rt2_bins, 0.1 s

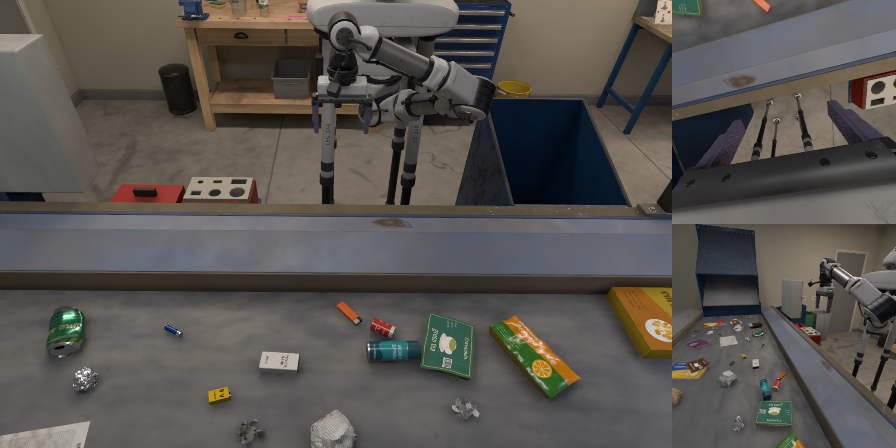R 543 -116 1252, 0 0 -100, 0 -100 0, 110. Base. Camera 1465 -130 1756, -75 0 -67, -1 100 1

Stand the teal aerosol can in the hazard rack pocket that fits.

0 128 128 128 128 128 128 0 129 130 128
